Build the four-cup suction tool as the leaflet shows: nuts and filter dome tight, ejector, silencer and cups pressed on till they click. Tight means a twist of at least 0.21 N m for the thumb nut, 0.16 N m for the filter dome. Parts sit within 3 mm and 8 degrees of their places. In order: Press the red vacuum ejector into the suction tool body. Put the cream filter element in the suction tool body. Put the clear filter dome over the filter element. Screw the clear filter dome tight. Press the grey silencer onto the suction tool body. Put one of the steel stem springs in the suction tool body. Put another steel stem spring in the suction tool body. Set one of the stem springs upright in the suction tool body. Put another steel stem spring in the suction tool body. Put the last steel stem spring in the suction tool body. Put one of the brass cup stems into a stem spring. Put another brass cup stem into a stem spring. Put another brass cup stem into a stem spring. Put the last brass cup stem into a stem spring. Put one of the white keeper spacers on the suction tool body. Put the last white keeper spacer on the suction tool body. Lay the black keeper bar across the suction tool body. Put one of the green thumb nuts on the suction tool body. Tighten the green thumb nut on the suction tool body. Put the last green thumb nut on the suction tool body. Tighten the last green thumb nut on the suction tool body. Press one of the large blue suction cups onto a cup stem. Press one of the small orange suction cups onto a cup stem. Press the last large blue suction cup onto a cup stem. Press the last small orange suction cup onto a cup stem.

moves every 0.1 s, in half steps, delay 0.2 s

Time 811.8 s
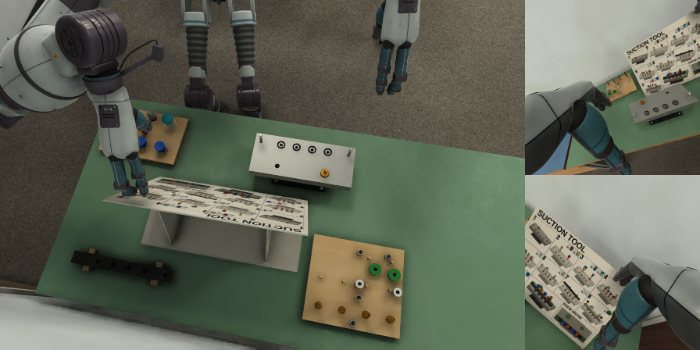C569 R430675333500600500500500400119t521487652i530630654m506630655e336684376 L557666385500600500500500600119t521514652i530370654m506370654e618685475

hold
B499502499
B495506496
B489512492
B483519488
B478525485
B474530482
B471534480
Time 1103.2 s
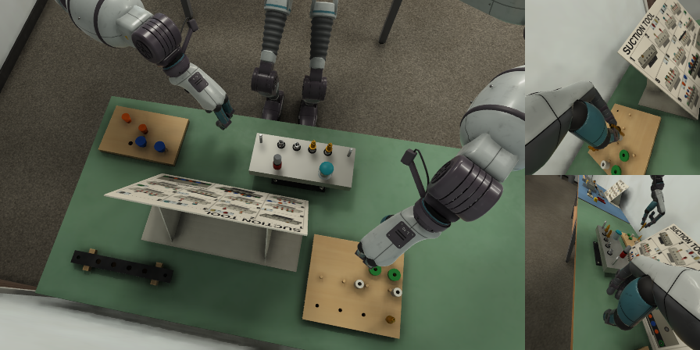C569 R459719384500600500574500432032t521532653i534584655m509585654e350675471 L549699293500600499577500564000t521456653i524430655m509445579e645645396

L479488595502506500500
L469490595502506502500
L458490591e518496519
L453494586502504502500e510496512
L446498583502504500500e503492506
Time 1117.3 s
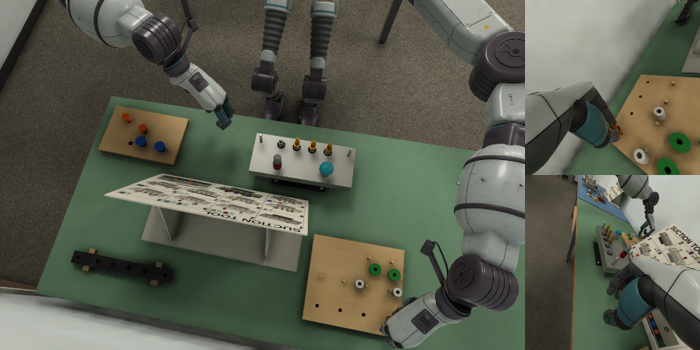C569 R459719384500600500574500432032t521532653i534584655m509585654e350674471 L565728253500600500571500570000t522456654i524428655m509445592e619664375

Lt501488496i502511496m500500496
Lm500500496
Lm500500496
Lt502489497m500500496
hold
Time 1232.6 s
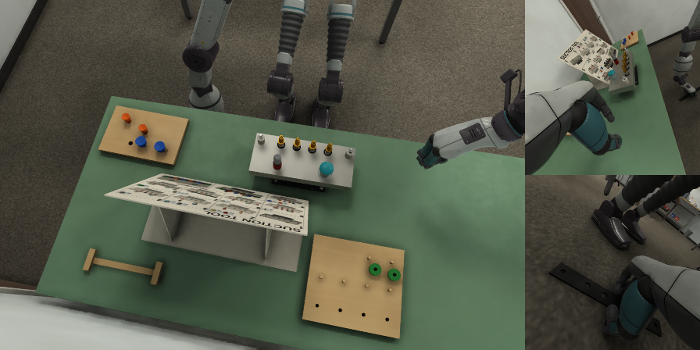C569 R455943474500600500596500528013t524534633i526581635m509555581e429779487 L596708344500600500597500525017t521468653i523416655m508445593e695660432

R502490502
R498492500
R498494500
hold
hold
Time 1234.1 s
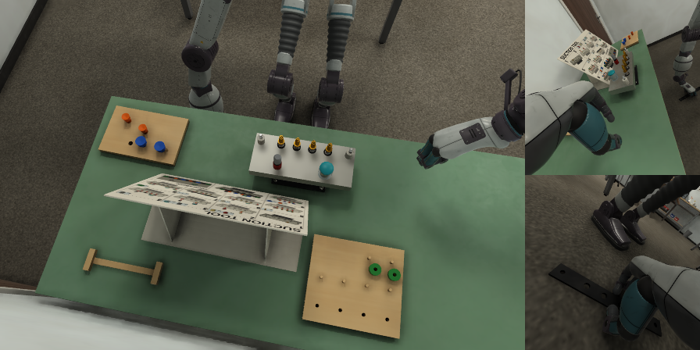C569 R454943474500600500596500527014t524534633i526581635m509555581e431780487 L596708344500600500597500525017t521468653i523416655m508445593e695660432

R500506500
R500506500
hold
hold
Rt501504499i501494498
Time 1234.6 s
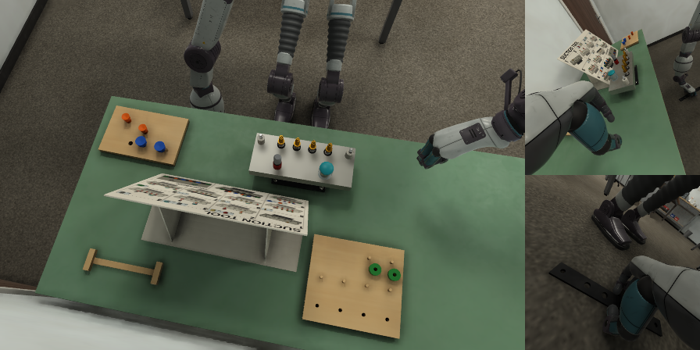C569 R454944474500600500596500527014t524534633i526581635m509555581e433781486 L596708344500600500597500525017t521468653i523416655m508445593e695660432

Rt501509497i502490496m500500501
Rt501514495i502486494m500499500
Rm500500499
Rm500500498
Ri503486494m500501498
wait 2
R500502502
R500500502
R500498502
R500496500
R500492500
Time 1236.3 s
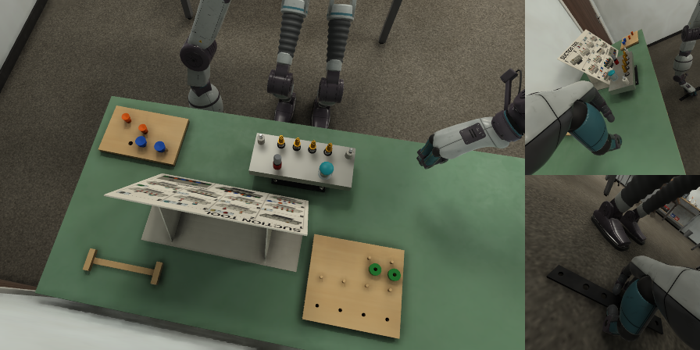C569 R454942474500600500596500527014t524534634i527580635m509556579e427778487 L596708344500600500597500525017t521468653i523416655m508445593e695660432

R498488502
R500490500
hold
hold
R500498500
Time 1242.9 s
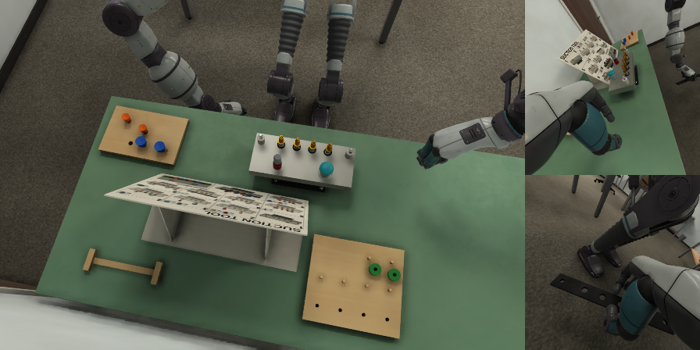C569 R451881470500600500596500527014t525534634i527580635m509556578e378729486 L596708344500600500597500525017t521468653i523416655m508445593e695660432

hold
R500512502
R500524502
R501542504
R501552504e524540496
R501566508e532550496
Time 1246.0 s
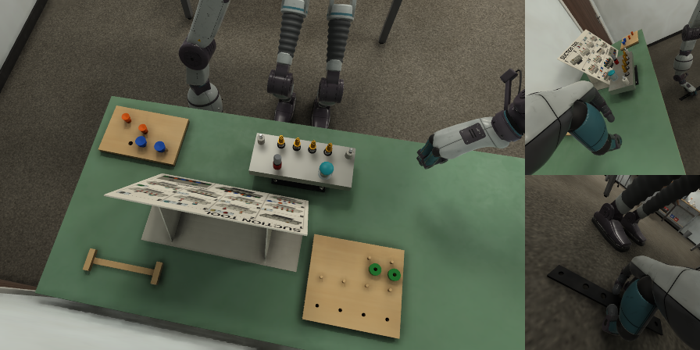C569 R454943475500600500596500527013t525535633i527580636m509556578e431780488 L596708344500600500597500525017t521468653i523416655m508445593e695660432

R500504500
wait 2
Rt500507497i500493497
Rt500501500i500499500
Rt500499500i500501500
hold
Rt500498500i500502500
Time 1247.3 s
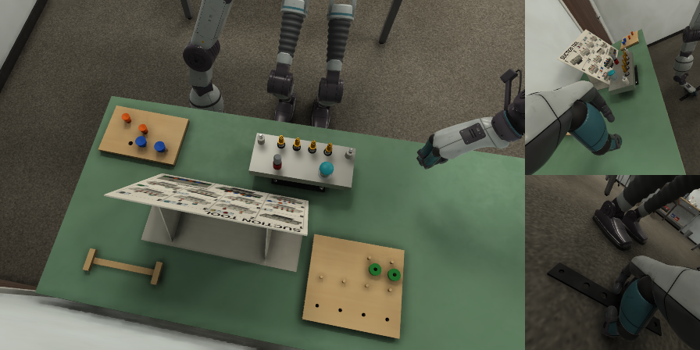C569 R454944475500600500596500527022t525528634i527585635m509556580e432781488 L596708344500600500597500525017t521468653i523416655m508445593e695660432

Rm500500507
Rt500501500m500500507
Rm500499506
hold
hold
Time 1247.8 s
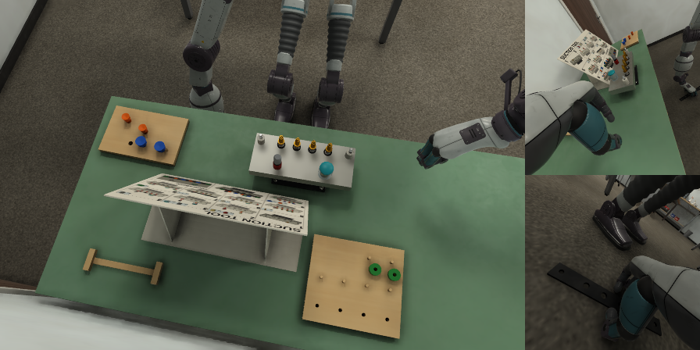C569 R454944475500600500596500527022t524528634i526588635m509555591e432781488 L596708344500600500597500525017t521468653i523416655m508445593e695660432

hold
R500500502
R498500502500498498500
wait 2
R500502500
hold
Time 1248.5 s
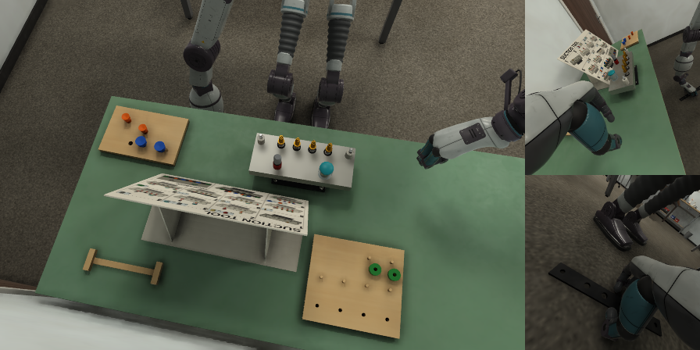C569 R453944475501600500596499528022t524528634i526588635m509554593e432781488 L596708344500600500597500525017t521468653i523416655m508445593e695660432

R498502502502498498500
Ri499500500
hold
hold
hold
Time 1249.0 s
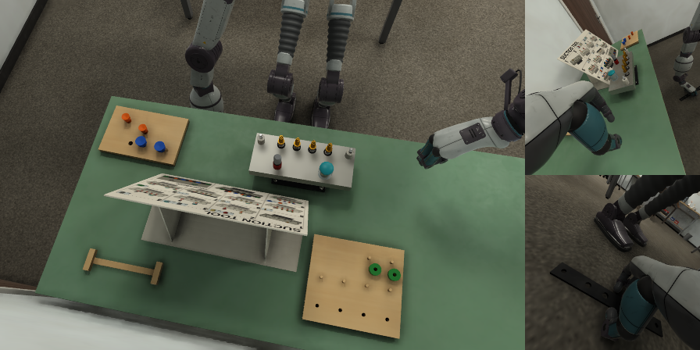C569 R453944475502600501596498529022t524529633i525587635m509554593e434782487 L596708344500600500597500525017t521468653i523416655m508445593e695660432

R498502498
R498504498i500501500
hold
hold
R500504500
Rt499499500
hold
Ri499500501
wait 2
Rt500503501i500497501
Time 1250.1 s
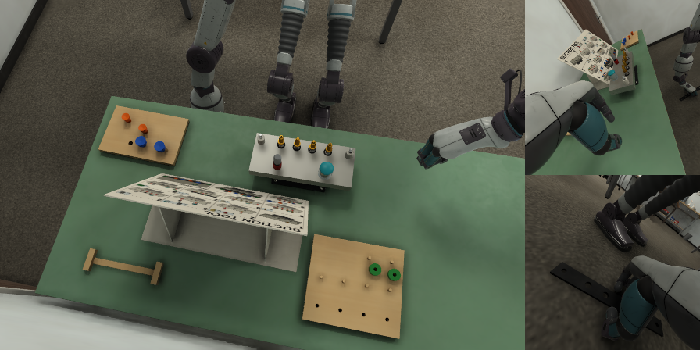C569 R453944475502600501596498529022t524529633i525588634m509554593e435782487 L596708344500600500597500525017t521468653i523416655m508445593e695660432

Rt500504501i500496501
hold
Rt500503500i500496501
Ri500495501
Rt500502500
Rt500502500i500495500
Rt500500499i500498500
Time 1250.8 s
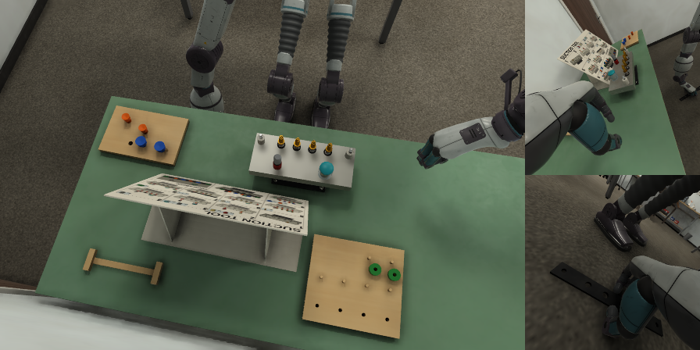C569 R453944475502600501596498529015t524533633i526582635m509554593e434782487 L596708344500600500597500525017t521468653i523416655m508445593e695660432

Rt500502499i500497499m500500498
Rt500503499m500500497
Rm500500497
Ri500497500m500500497
hold
hold
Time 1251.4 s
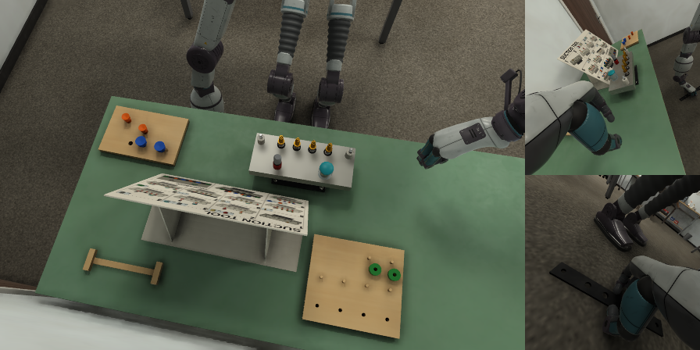C569 R453944475502600501596498529013t524534633i526581635m509554589e435782487 L596708344500600500597500525017t521468653i523416655m508445593e695660432

R498504500
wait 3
R498504500498498500500
hold
hold
R498504500500500500500
hold
hold
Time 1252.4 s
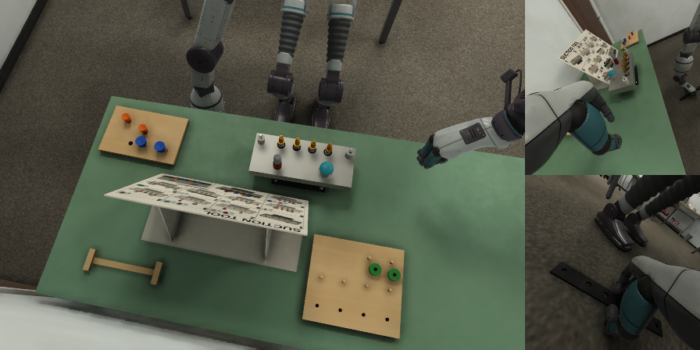C569 R453944475502600500595498530013t524534633i526581635m509554588e435782487 L596708344500600500597500525017t521468653i523416655m508445593e695660432

hold
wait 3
R498496500
R498486500e464484503
R498476500i501495499
R500466498t501503499i501495498m500500499
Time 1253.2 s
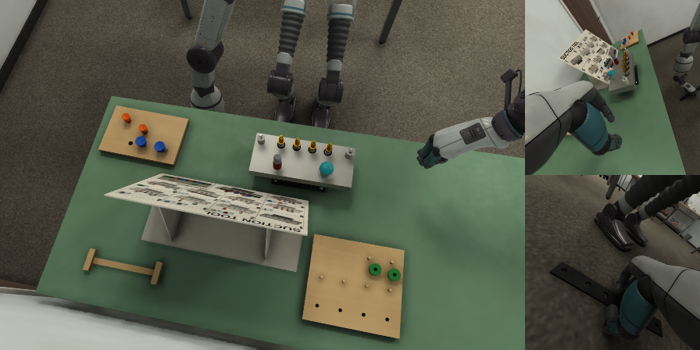C569 R453944475502600501595498530013t524534633i526581635m509554588e432781487 L596708344500600500597500525017t521468653i523416655m508445593e695660432

R494448499t501504499i501494498
R489424496t501505498m500500498
R487398494500498500500t500506498i501493497e378414501
R488378490e374398491
R488354490t500508498i501492497m500500498e374382489
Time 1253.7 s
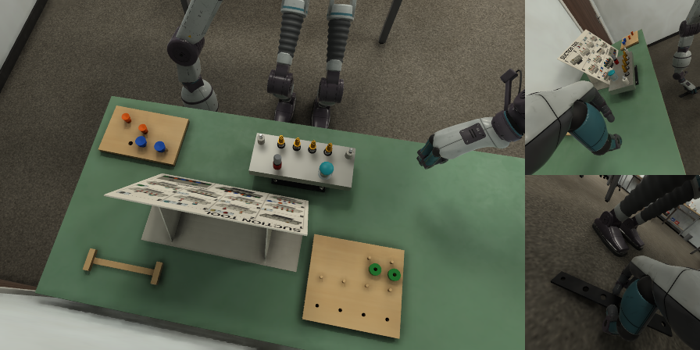C569 R452931475501600500595499530013t525534634i526580636m509554587e409767489 L596708344500600500597500525017t521468653i523416655m508445593e695660432

R486336490502498498500e380370492
R481318487t500509496i501491496e387356495
R481310487502498498500e399350505
R479306486t501511496i502490496m500501498e412350519
R479308486502498500500e427354536
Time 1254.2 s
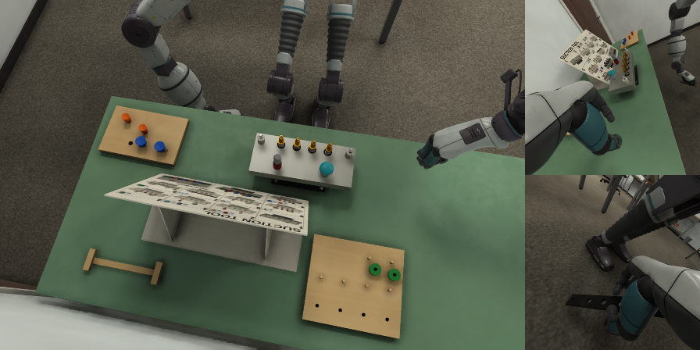C569 R448892472500600500595500531013t524534634i526579636m509554585e379733487 L596708344500600500597500525017t521468653i523416655m508445593e695660432

R479310484502498500500t501512495i502489495e441362554
R481312483e454368568
R478314482502496500500t501513494i502488494m500500498e465376576
R476314480502494500500
R474314479502492500500
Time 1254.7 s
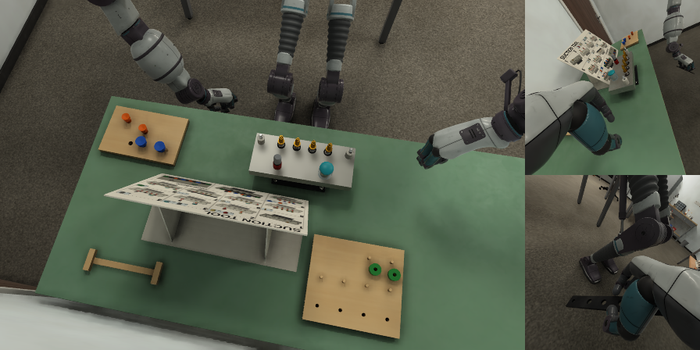C569 R443844468500600499595500532013t524534634i526579636m509555583e365698501 L596708344500600500597500525017t521468653i523416655m508445593e695659432

R472312479502490500500t501515494i502486494m500500499
R469310477502490500500
R469310477502490500500t502516493i503486493m500500498e511422593
R469312475502490500500e516440586
R469314473502490500500
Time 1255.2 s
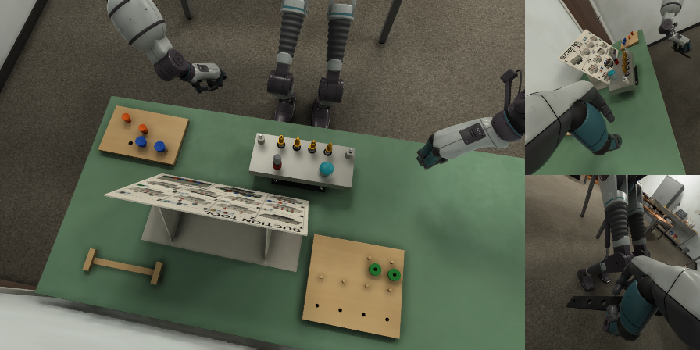C569 R436797463500600499592501539013t524534634i526579636m509555581e365673525 L596708344500600500597500525017t521468653i523416655m508445593e695660432

R466316472502492500500
R465320476504490499500
R468322461502490500500e506498519
R475328442502488500500
R489362407502486500500
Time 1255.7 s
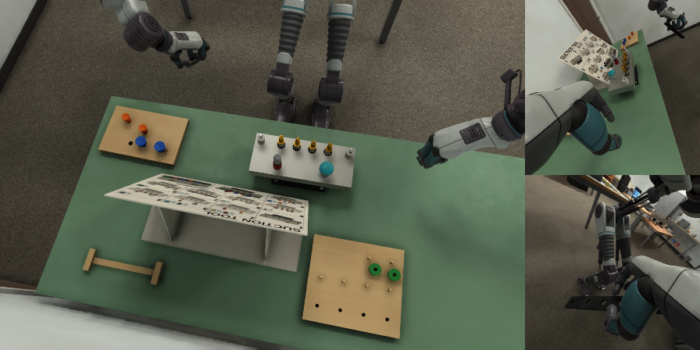C569 R429750457500600499589500546012t524534634i527579636m509555579e369665540 L596708344500600500597500525017t521468653i523416655m508445593e695660432

R505406373504480499500
R519448352502478500500
R530476346502480502500
R539490348500482502500
R544496345500482500500
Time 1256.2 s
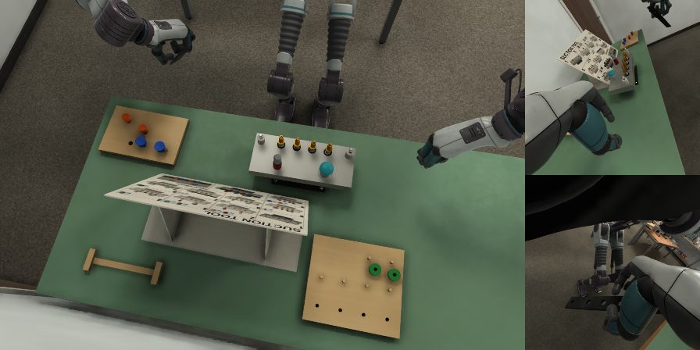C569 R429724430501600500581500559012t524535634i527579636m509555579e362674505 L596708344500600500597500525017t521468653i523416655m508445593e695659432

R545498341498482500500
R545504339498482500500e543532317
R545508341498482500500e555522329
R539510360498484502500e556516355
R533510384496488503500i501487494m500501499e554512384
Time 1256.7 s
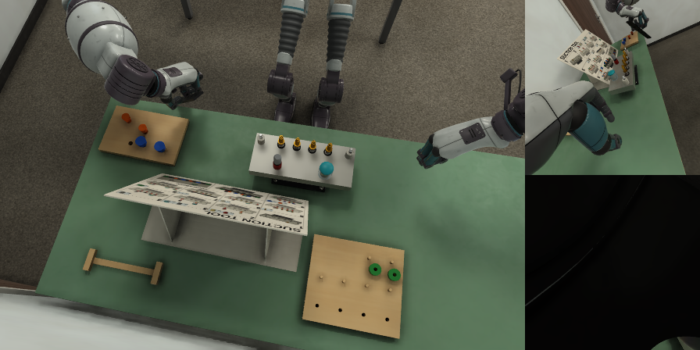C569 R439724392501600501571499570012t525535634i527579636m509555579e370684459 L596708344500600500597500525017t521468653i523416655m508445593e695660432

R522524421496492503500t500505499i500495500e539514424
R513538449t498491505i498505506m500499514e526516456
R505548473498498500500t499495505i499503506e514520479
R503548483t499499504i500500504e508518490
R500540492t499505501
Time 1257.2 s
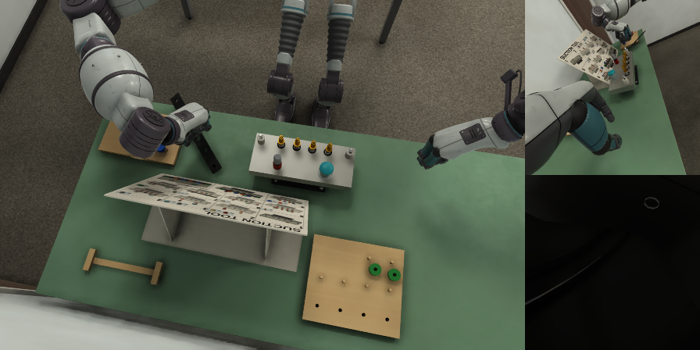C569 R445730370500600501566499576000t525545631i528567633m509554585e379688441 L596708344500600500597500525017t521468653i523416655m508445593e695660432

R501530496t499506500i500496500
R502524500t500505500i500498500
R502524500t501501499i500498499
R500516500t501506497i501493496m500500498
R500508500t502511494i502488493m500499496
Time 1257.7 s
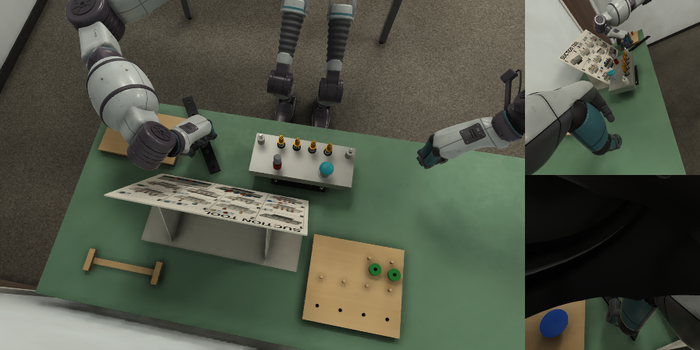C569 R446739369500600501565500576000t524549634i528566636m509554593e380692441 L596708344500600500597500525017t521468653i523416655m508445593e695660432

Rt502513493i503487492
Rt502513493m500500496
Rm500500496
R498496500i502490494m500500497
R499484504t501501499i500501497m500499501
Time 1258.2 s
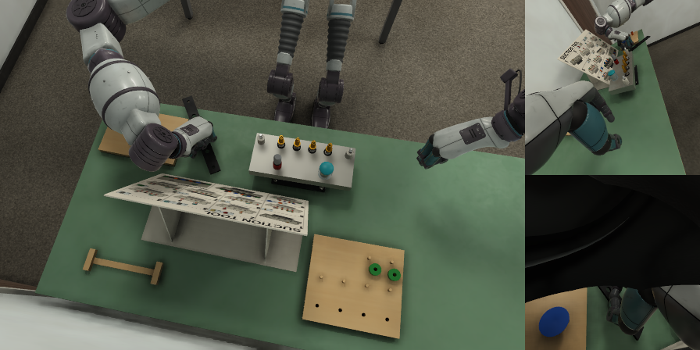C569 R446741369500600500565500576000t523550632i528563635m509554588e380692441 L596708344500600500597500525017t521468653i523416655m508445593e695660432

R498476513500504500500t501487501i498517500m500499504
R495480527500510500500t501480502i497523501m499501506
R489490541500516500500t500479503i497519501
R485496550500520500500t500486502i498513500m500501503e469488561
R485498552500520498500t500493500i499505500e467488565
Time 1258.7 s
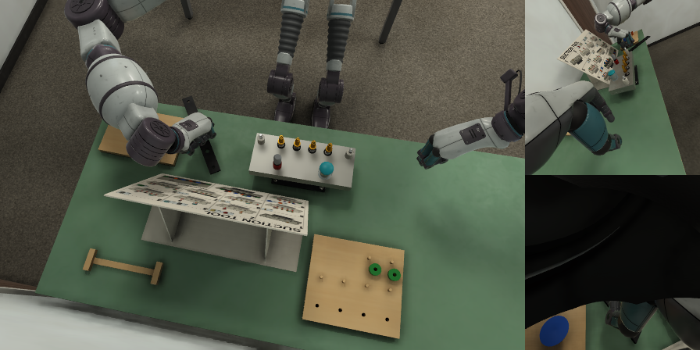C569 R445737372499600500568500573011t524537633i526581635m509554591e377691446 L596708344500600500597500525017t521468653i523416655m508445593e695660432

R485500552500520498500e469490565
R485502550502518498500t500499499e473494564
R485498550500518500500
R483500552500518500500
R484502554500520500500
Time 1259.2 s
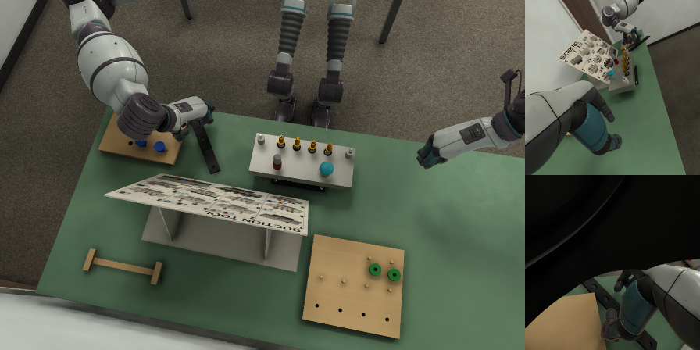C569 R441737385500600500580500560025t524527634i525589635m509554593e370688463 L596708344500600500597500525017t521468653i523416655m508445593e695660432

R483500552502520498500
R483500552502520498500
R485500550500518498500
R487504547500518500500
R489508541500516500500
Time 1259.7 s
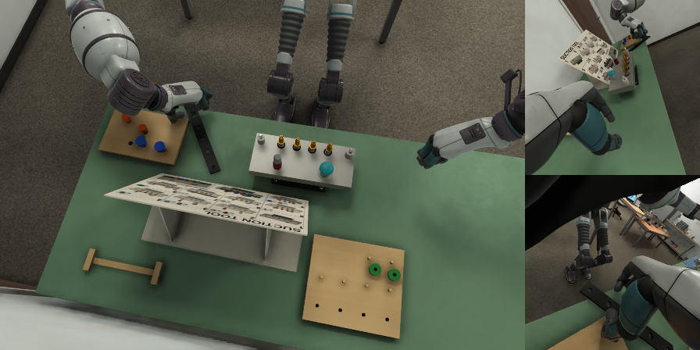C569 R437737398500600500589500546025t524527633i525589635m509554593e365685481 L596708344500600500597500525017t521468653i523416655m508445593e695660432

R492520524
R496526511
hold
R500506498
hold
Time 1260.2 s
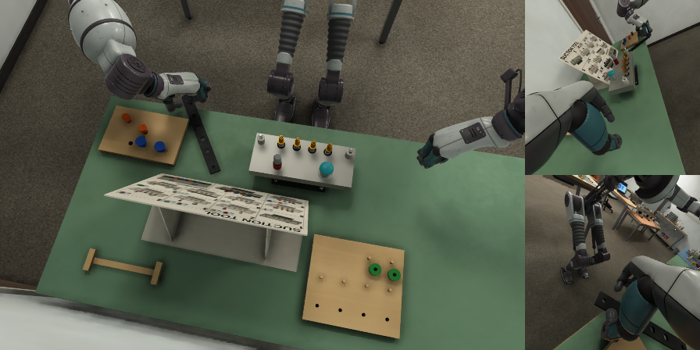C569 R435741405500600500592500538025t524527633i525589635m509554593e363683489 L596708344500600500597500525017t521468653i523416655m508445593e695660432

hold
R497502507
R494506511
R496510509
R499512504
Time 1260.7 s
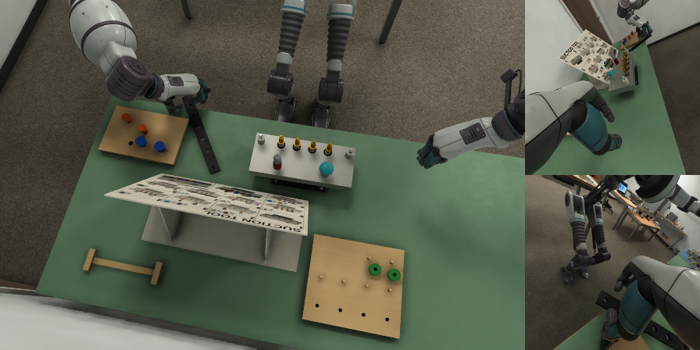C569 R435741406500600500592500538025t524527633i525589635m509554593e363683490 L596708344500600500597500525017t521468653i523416655m508445593e695660432

R500514500
R500512500
R500510500
R500506500
hold
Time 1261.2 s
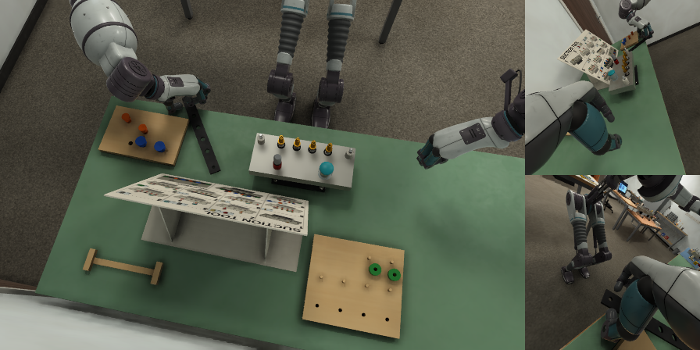C569 R435744406500600500592500538025t524527633i525589635m509554593e363684491 L596708344500600500597500525017t521468653i523416655m508445593e695660432

hold
R500504500t500502500i500498500
Rt500505500i501495500
hold
Ri501495500
Ri500495500
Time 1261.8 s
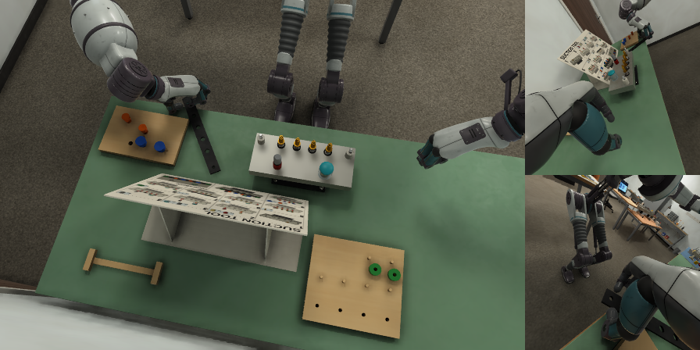C569 R434744406499600500592501538020t524530633i526585635m509554593e363684491 L596708344500600500597500525017t521468653i523416655m508445593e695660432

Rt500502501i500495500
Rt500502501i500495500
Ri500501500
Rt500502499i500497498m500500499
Rt501506498i501494497m500500496
Rt501508497i502490496
Rt501507498m500500496
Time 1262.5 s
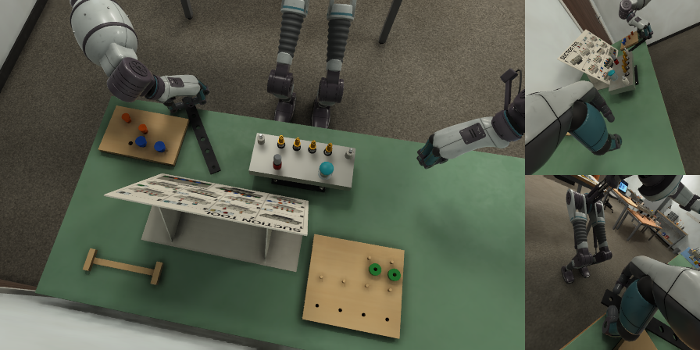C569 R434744406500600500592501538014t524533633i526581635m509554592e363684491 L596708344500600500597500525017t521468653i523416655m508445593e695660432

Rt501508498i502490497m500500496
Rm500500496
Rm500500496
Ri501490496m500500496
hold
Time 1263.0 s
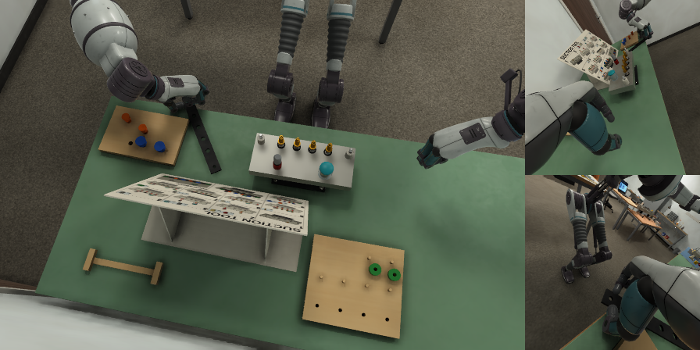C569 R434744406500600500593501538013t524534633i527580635m509554585e363684491 L596708344500600500597500525017t521468653i523416655m508445593e695660432

Rm500500496
hold
hold
R500502500m500502498
R500498500
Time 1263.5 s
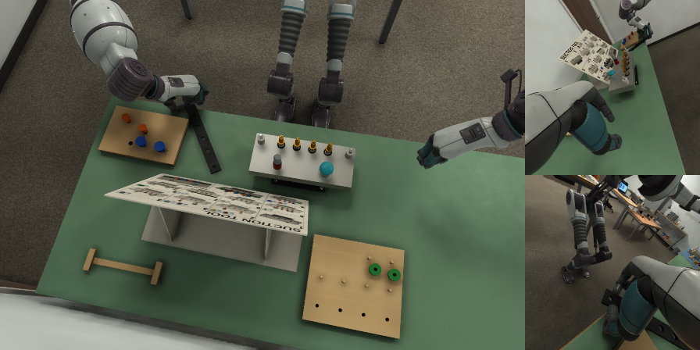C569 R434744406499600500592501538013t524534633i526580635m509554580e363684491 L596708344500600500597500525017t521468653i523416655m508445593e695660432

R500494500
R500488500
R500484498
R502480498t500509495i501492497
R502480500
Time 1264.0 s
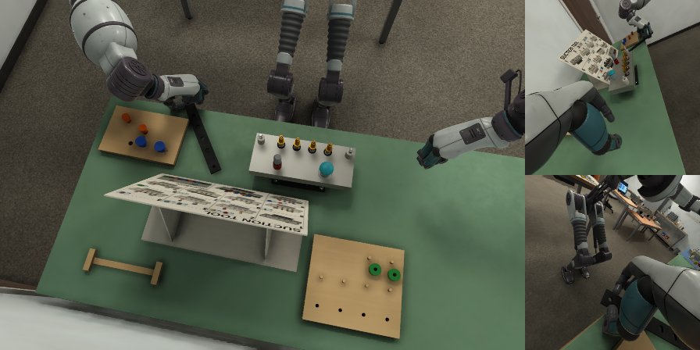C569 R434743406500600500592500538013t525533634i526578634m509556578e363683491 L596708344500600500597500525017t521468653i523416655m508445593e695660432

R502480500
R498482498e499490496
R497482496502496500500
R493486495500492500500
R493490493500488500500
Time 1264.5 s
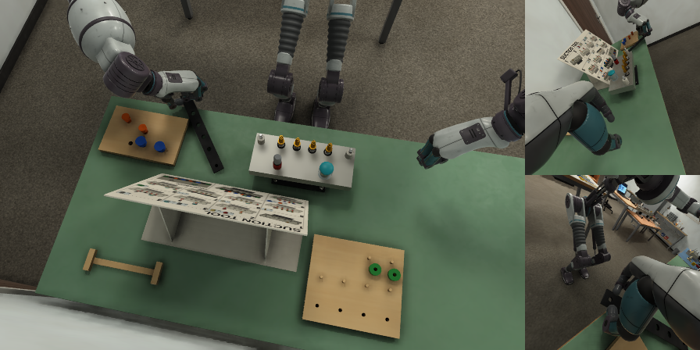C569 R434738406500600500592500538013t524534634i526578634m509556578e363682490 L596708344500600500597500525017t521468653i523416655m508445593e695660432

R488496490500484500500
R487498486500480500500
R485500485500478500500
R483500483500476500500
R481500483500474500500
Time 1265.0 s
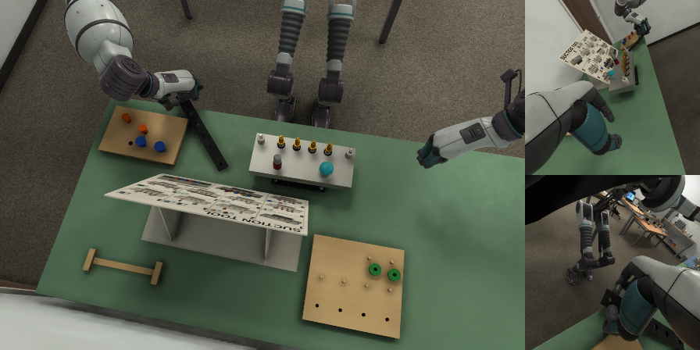C569 R432736404500600500587500550013t524534634i526578634m509556578e364683484 L596708344500600500597500525017t521468653i523416655m508445593e695660432

R480500481500472500500
R482500481500470500500i501493498
R480500481500470502500
R483500483500472502500
R483500483500474502500
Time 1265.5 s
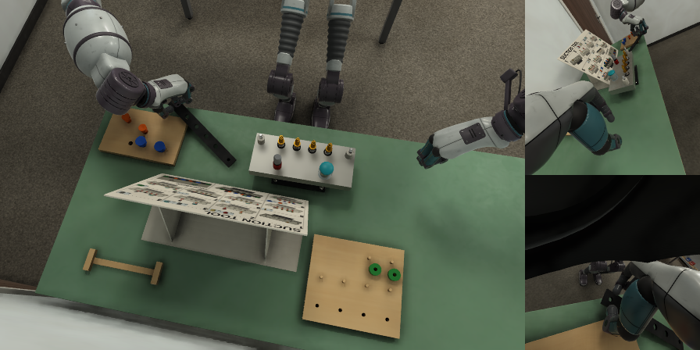C569 R427736399501600500572499569013t524534634i526578635m509556578e366686476 L596708344500600500597500525017t521468653i523416655m508445593e695660432

R485500485500476502500e507498472
R485502485500478502500
R488502488500482500500
R492504489500486500500
R493506493498490500500
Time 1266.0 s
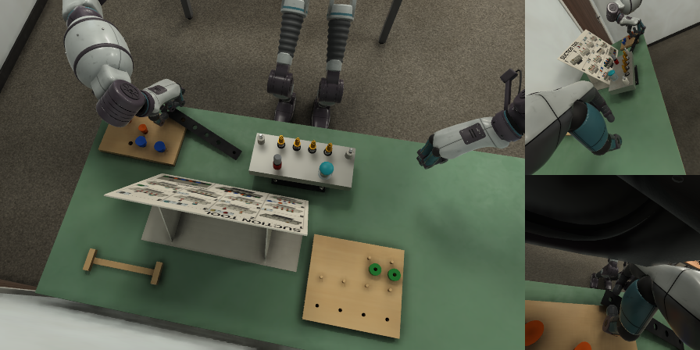C569 R423737395500600501556499583013t524534634i526578635m509556578e367686469 L596708344500600500597500525017t521468653i523416655m508445593e695660432

R497508496498494502500
R498508498
R500506500500498500500
R500506500
hold
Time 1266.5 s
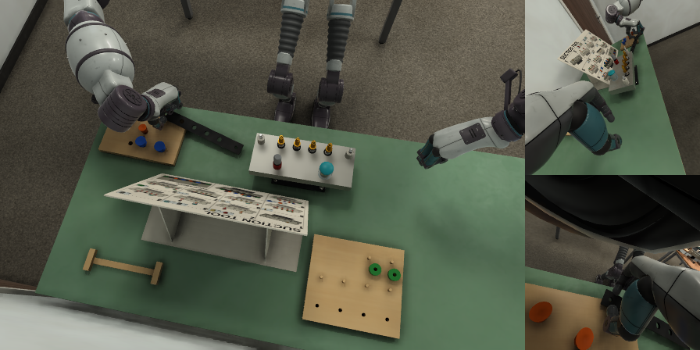C569 R421738394500600500551500586013t524534634i526578635m509556578e368687468 L596708344500600500597500525017t521468653i523416655m508445593e695660432

R502504500
hold
Rt501509494i501493498
R500502500
hold
